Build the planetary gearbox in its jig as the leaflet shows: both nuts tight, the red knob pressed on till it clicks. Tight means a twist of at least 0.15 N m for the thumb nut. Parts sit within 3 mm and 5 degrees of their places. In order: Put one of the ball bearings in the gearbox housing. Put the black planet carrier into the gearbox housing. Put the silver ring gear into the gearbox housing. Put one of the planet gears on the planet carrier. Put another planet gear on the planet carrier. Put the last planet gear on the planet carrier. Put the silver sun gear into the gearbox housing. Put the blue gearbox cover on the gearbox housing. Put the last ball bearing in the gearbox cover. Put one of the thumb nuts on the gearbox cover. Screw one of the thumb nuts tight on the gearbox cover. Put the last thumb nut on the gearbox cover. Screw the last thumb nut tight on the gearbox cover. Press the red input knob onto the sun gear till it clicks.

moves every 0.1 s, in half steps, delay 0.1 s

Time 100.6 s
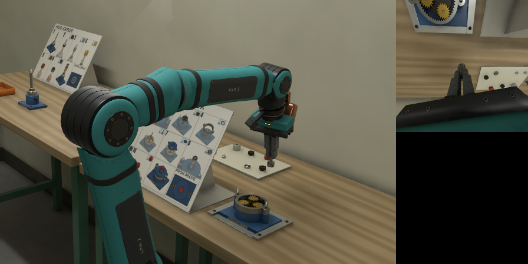C520 R564645601511598518416500554007

R438502371
R435508378
R436512387
R450526416
R467540445
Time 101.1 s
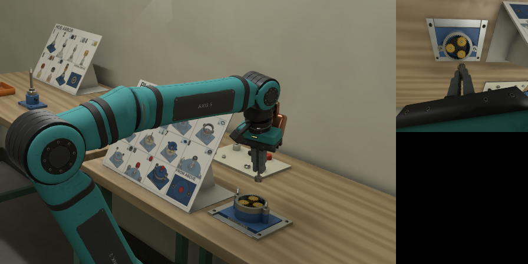C520 R552647576511598518416500555007

R485552474
R497552488
R499538496500502500500
hold
hold
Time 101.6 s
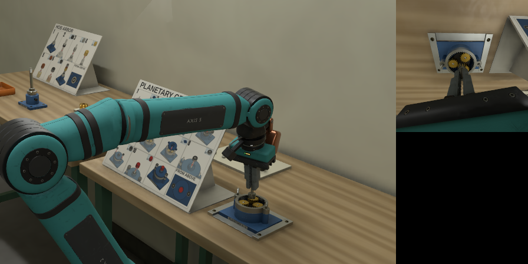C520 R549656571511598517417500555007

R502500499
hold
hold
hold
hold
R504500499
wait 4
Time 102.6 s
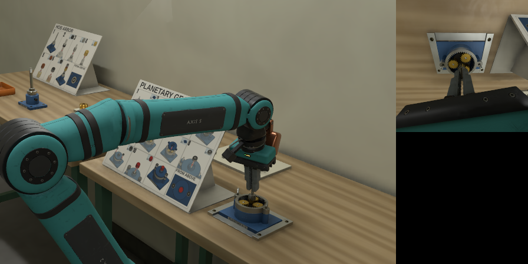C520 R549656571512598517417500556007

R502504499500498500500
R502508499
R502512499
R499514498
R499516498
R502518499
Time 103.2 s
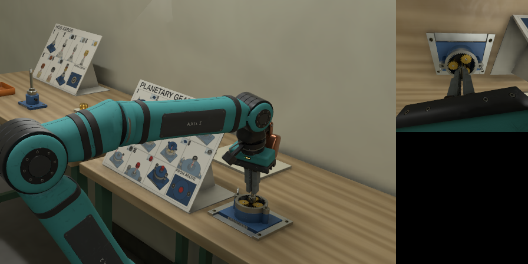C520 R549658571511598517416500555007

R502518499
R502516499
hold
hold
R502502499
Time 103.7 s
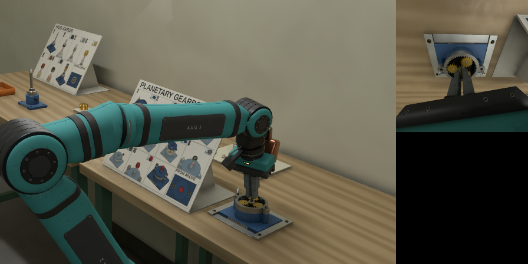C520 R549662571511598517416500555007

hold
hold
R502500499500500500540
hold
hold
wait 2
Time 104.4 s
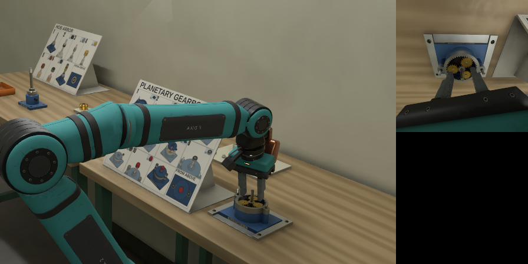C520 R549662571511598517416500555047

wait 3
R502480499
R503460501
R505442504
R509436513
R525446538501498497500
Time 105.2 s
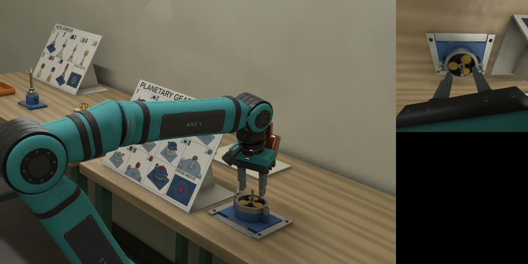C520 R549657571512598517416500555047

R543460570501494494500
R561476596503492493500
R571488614505492492500
R574492621505492492500
R573494627504492491500
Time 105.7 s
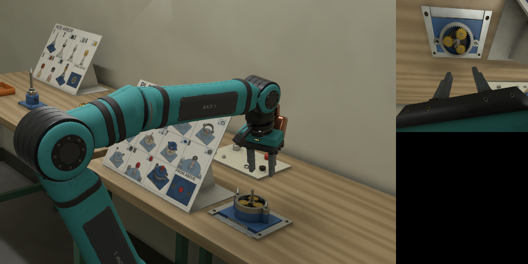C520 R557649585514597519415503552047

R563496630502492492500
R552498634502492492500
R535502639503492494500
R517504642503490496500
R495506642502490499500
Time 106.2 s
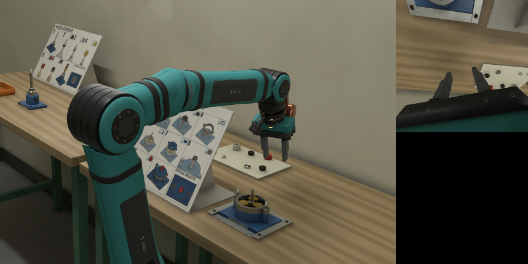C520 R570649611518596520412507547047

R477508638500490500500
R458510635498490501500
R446514631499490503500
R434514628498492505500
R432514625498492505500
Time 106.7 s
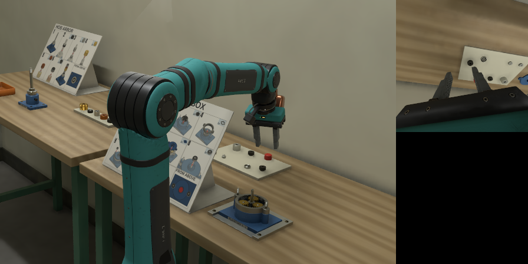C520 R565651639517596520409508541047

R428514624496492506500
R427514625496490506500
R428516623496490506500
R428514623498490505500
R427514624498492505500
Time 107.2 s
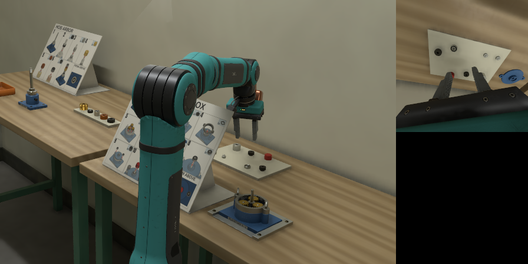C520 R552654665513598518407506536047

R428514624498492507500
R427514623496492508500
R428514624496492506500
R429514622496490506500
R428516623497490505500
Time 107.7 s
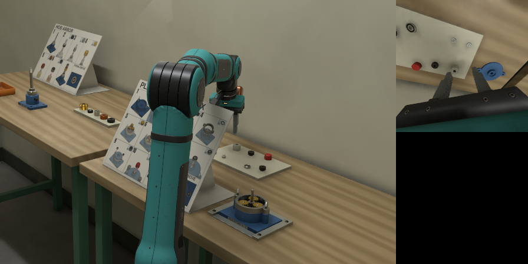C520 R538658690508598516405503530047

R431516619498492507500
R435520610497492505500
R453530579
R471540547
R488534517
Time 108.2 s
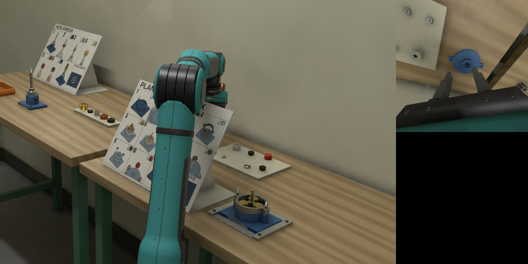C520 R525662714504599513403501524047

hold
hold
hold
hold
hold
hold
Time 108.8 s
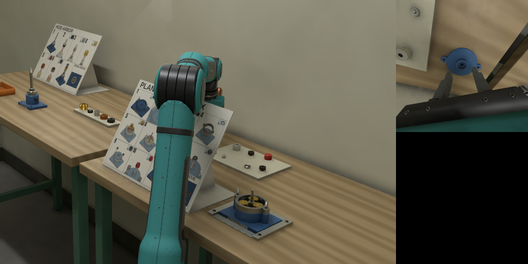C520 R523667716504599513403500524047

R497496497
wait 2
R495512497
R495528495
R495542495
R497544497
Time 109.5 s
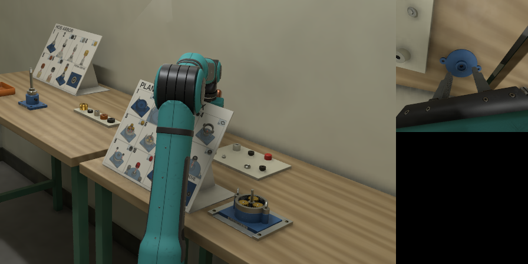C520 R523669716504599513403500524047

R497538497
R499528496
hold
R500504498
hold
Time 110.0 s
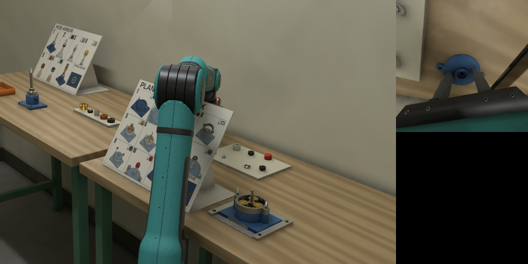C520 R523676716504599513403500524047

hold
hold
hold
R498496499500500502477
hold
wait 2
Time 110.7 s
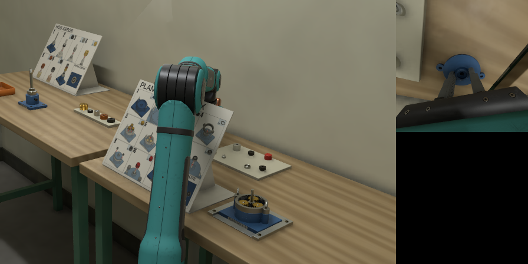C520 R523676716503599513403500524032

R500488498
R500468498
R499448496
R499434494
R502430485
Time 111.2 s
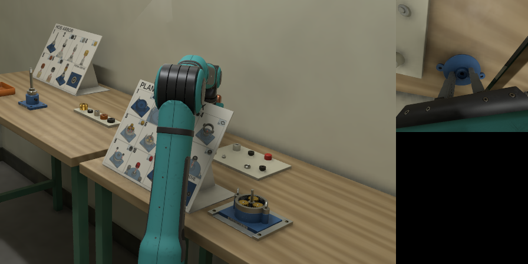C520 R523672716503599513403499524032

R509436471
R523442443
R535456409
R548466383500502498500
R552472368
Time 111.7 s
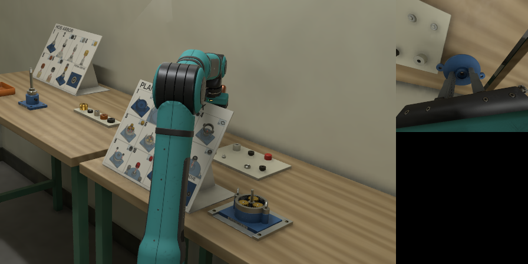C520 R527661706503599514403499524032

R555474363500504498500
R554476363
R554476362
R555478362500502500500
R554478361500502500500
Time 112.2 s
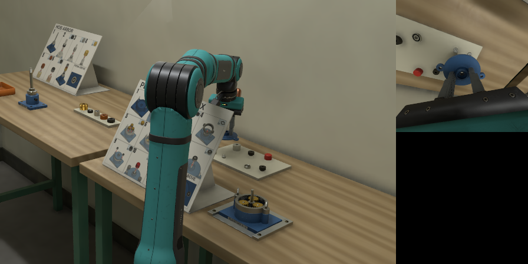C520 R538657679503599514403500526032

R556476361
R556476363499504498500
R556476363
R555478362
R556478361498502501500
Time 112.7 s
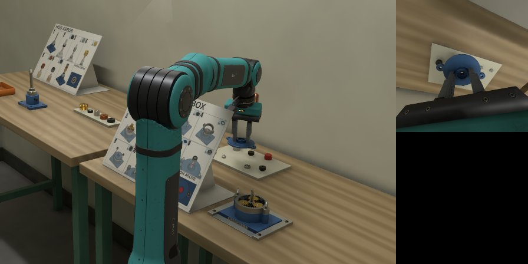C520 R549653652504599514404500527032

R556476361498502501500
R556476361
R553476361499504498500
R552476359
R543478358499504498500
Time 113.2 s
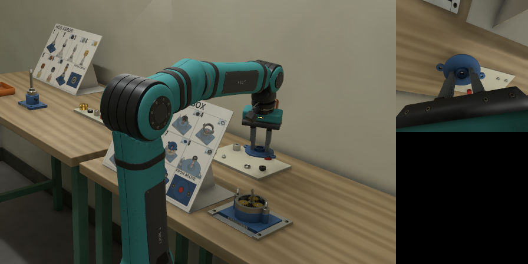C520 R561649624503599514404499529032

R529480355
R505484354
R482488355497504499500
R457492358
R438494365
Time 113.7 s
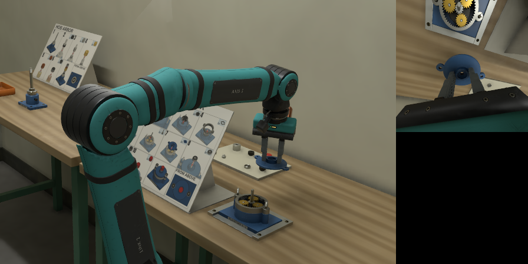C520 R564647596504599514405500531032

R427498374500502500500
R423504384500502500500
R437514407
R459530440498502501500
R481534470
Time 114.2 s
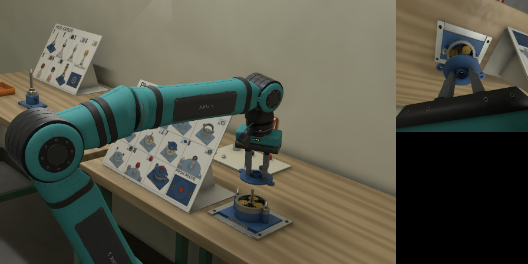C520 R550648573505599514405500532032

hold
R501510497
hold
hold
hold
hold
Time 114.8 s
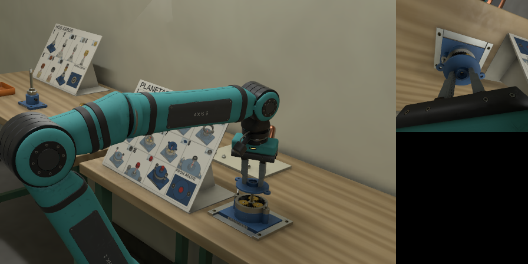C520 R549652571505599513406500533032

hold
R502498499
R504498499
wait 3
R502504499
R502508499
R502512499
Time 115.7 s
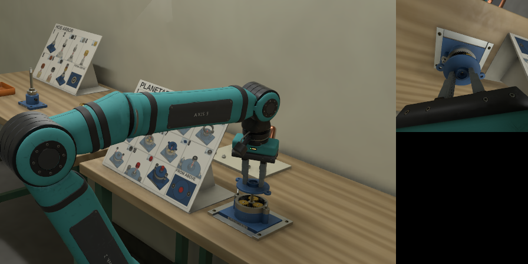C520 R549653571505599513406500533032

R501512497
R501516497
R501520497
R502520499
R500518500
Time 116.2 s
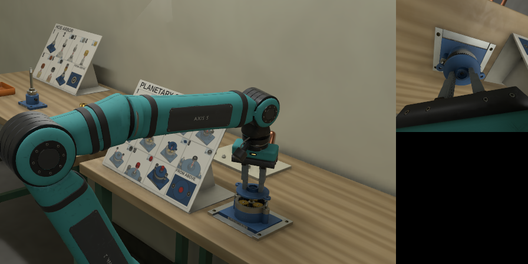C520 R549657571505599513406500533032

R500520500
R499524498
R501524497
R501520497
hold
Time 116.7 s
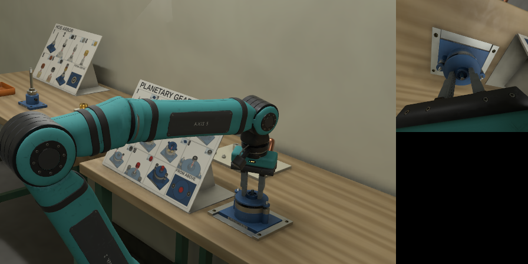C520 R549662571505599513406500533032

hold
hold
R502502499500500500510
R502502499500500500508
hold
hold
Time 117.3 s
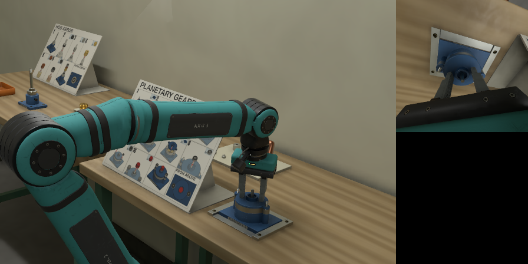C520 R549663571505599513405500533040

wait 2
R501478497
R502458499
R503438501
R506436511502502499500
R520442533503502497500
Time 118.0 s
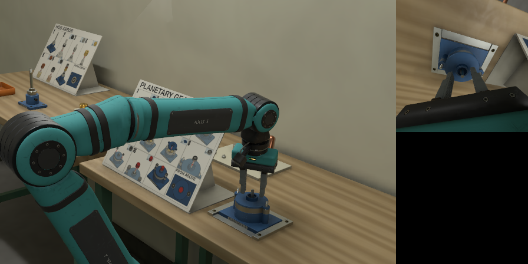C520 R549658571505599513406500533040

R534454560504504494500
R551470590507504491500
R561482612509506488500
R568490626509506488500
R565494634507506489500
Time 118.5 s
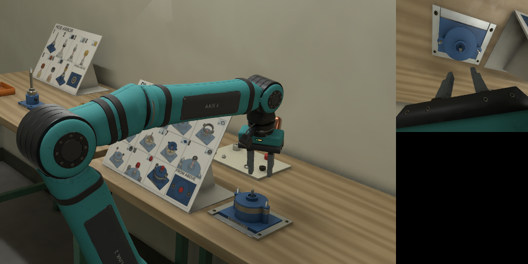C520 R556649583509598516406503535040

R556500637505506492500
R540508639500506496500
R523514640496506500500
R506520638490506507500
R487526636485506511500
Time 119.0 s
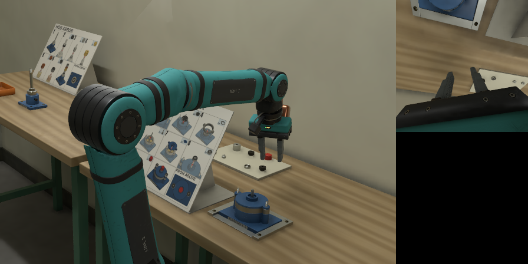C520 R566650611515598516408508539040

R471530633480506515500
R460534630478506519500
R452536625475506522500
R452540619475506523500
R454542608477504522500
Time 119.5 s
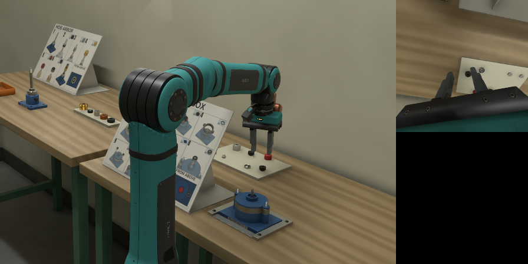C520 R561656638505600502410504543040

R465548579483504515500
R477550544491502509500
R490536516
hold
hold
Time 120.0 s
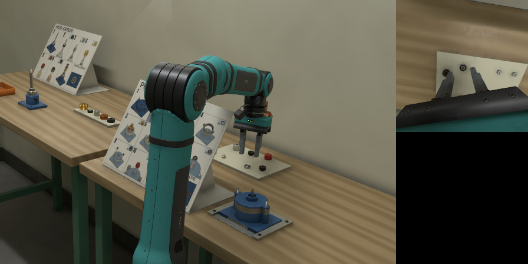C520 R555666653496599490410500545040

R499500498
hold
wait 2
R496496497
hold
hold
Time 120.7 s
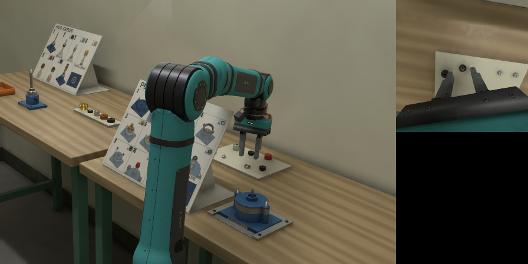C520 R555667654495599491410500545040

R496518497500500500496
R496538497
R496548497
R497542499
hold
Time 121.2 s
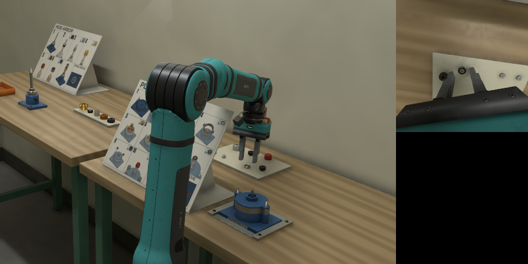C520 R555671653495599491410500545036

R499510498
R499502498
hold
hold
hold
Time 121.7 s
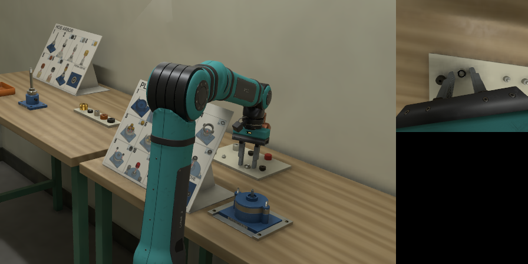C520 R555675654495599491410500545036

R499498498500500500477
hold
hold
hold
R498486496
R498468496
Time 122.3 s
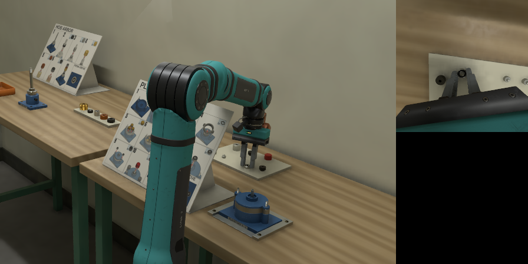C520 R555675654495599491410500545021

R499452494
R502442490502500499500
R507440470504500496500
R516442438509500491500
R524446410515500486500
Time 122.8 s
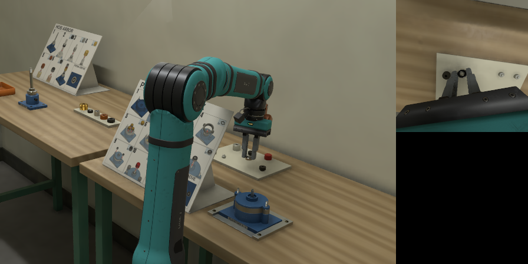C520 R555666651496600492410500544021

R531450386519500484500
R535454378521500483500
R537456372521500480500
R536456370520500481500
R535454368520500481500
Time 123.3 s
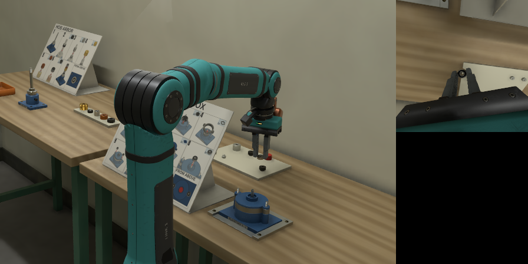C520 R562657629507600505411504545021

R527456366516500483500
R514460363
R494468360503500496500
R474476361491500505500
R452486361482500514500
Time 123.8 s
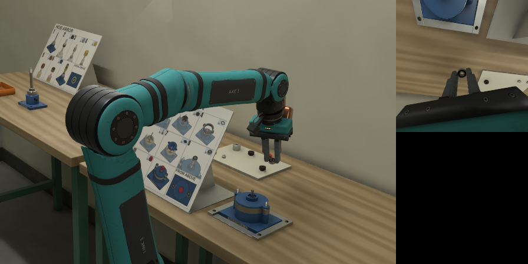C520 R566649602515598514411507545021

R433492364472500521500
R424498371469500527500
R423504382467500528500
R438516408472500525500
R460532442481500516500
